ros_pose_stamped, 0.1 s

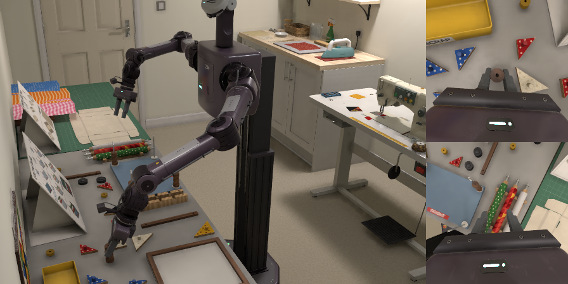R 419 -377 212, 36 21 -91, 50 -87 0, 43. L 641 422 51, 44 -12 -89, -25 -97 0, 26. Base. Camera 818 1696 997, -36 -84 -41, -92 39 1
right_pose: {position: {x: 0.4191, y: -0.3769, z: 0.2117}, orientation: {x: -0.943, y: -0.252, z: -0.208, w: 0.057}}
right_gripper: {position: 0.0431}
left_pose: {position: {x: 0.6408, y: 0.4221, z: 0.0506}, orientation: {x: 0.964, y: -0.124, z: 0.232, w: 0.031}}
left_gripper: {position: 0.0264}
base: {forward: 0.0000, left: 0.0000, turn_left: 0.000}

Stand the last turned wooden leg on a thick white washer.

right_pose: {position: {x: 0.4189, y: -0.3768, z: 0.2117}, orientation: {x: -0.943, y: -0.252, z: -0.208, w: 0.058}}
left_pose: {position: {x: 0.6411, y: 0.4212, z: 0.0871}, orientation: {x: 0.964, y: -0.128, z: 0.231, w: 0.032}}
left_gripper: {position: 0.0000}
base: {forward: 0.0000, left: -0.0001, turn_left: 0.000}
